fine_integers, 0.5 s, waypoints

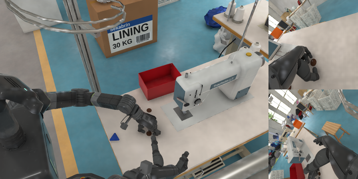R 474 -195 1080, 61 76 -24, 66 -65 -39, 96, tips 15 -12 123, 21 106 124, 4 106 125, -13 107 122, -28 104 102. L 517 47 756, 1 -1 -100, -74 67 -1, 23, tips 17 -20 106, 17 -73 107, 6 -43 74, -10 -40 66, -21 -39 59. Camera 276 -457 1726, 23 63 -75, 91 -41 -6
47380,-19536,108004,-19523,-4820,-12551,9600,1493,-1194,12309,2112,10563,12425,394,10617,12531,-1256,10666,12163,-2816,10435,10224,51724,4668,75587,-12777,28649,-187,2300,1660,-2036,10635,1651,-7331,10748,628,-4341,7415,-962,-4037,6558,-2102,-3935,5950

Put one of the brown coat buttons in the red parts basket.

47379,-19535,107999,-19518,-4830,-12562,9600,1493,-1193,12310,2112,10562,12425,393,10616,12531,-1256,10666,12164,-2816,10434,10224,51682,4659,75298,-12777,28643,-179,1566,1657,-2534,10605,1653,-6823,10723,620,-4372,7398,-967,-4035,6565,-2081,-3938,5958
